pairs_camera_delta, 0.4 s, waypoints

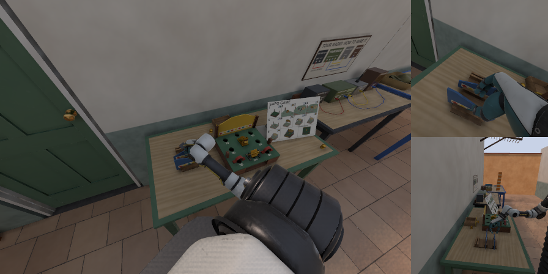R -104 104 812, -27 74 61, -36 -67 65, 25, tips 15 26 125, 24 66 125, 6 67 125, -9 40 66, -22 39 59. Base. Head -46 46. Camera 784, 0 -69 -72

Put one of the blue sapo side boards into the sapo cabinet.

position x=-5 y=+20 z=+16 grip=+6 thumb thumb_x=+0 thumb_y=-3 thumb_z=+0 index index_x=+0 index_y=+4 index_z=+0 middle middle_x=+0 middle_y=+3 middle_z=+0 ring ring_x=+0 ring_y=+0 ring_z=-1 little little_x=+0 little_y=+0 little_z=-1 | base forward=+0 left=+0 turn_left=+0.0
